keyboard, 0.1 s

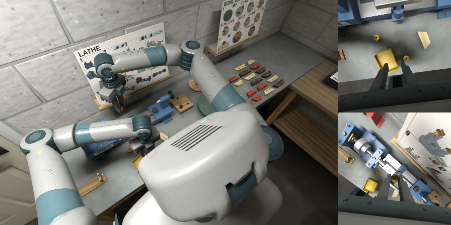R -227 687 512, 1 100 0, 37 0 93, 24. L -95 823 337, -1 100 0, 82 0 57, 41. Base. Camera 926, 1 82 58, 100 -1 0

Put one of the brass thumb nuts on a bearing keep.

R> a19 f2 s8 q2 x23 L> d9 f9 w7
